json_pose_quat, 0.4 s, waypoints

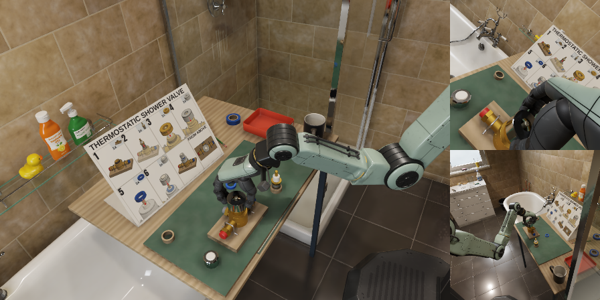R 641 291 943, 0 0 -100, 100 0 0, 49, tips 20 20 149, 31 88 150, 8 88 150, -13 51 67. Camera 342 872 1691, 36 -67 -65, -91 -41 -9
{"arm": {"position": [0.641, 0.291, 0.943], "rotation": [0.001, 0.707, 0.707, 0.001], "gripper": 0.049, "thumb": [0.020, 0.020, 0.149], "index": [0.031, 0.088, 0.150], "middle": [0.008, 0.088, 0.150], "ring": [-0.013, 0.051, 0.067]}}

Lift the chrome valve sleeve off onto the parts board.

{"arm": {"position": [0.642, 0.289, 0.985], "gripper": 0.034, "thumb": [0.022, 0.046, 0.144], "index": [0.030, 0.075, 0.148], "middle": [0.008, 0.076, 0.146], "ring": [-0.013, 0.050, 0.068]}}
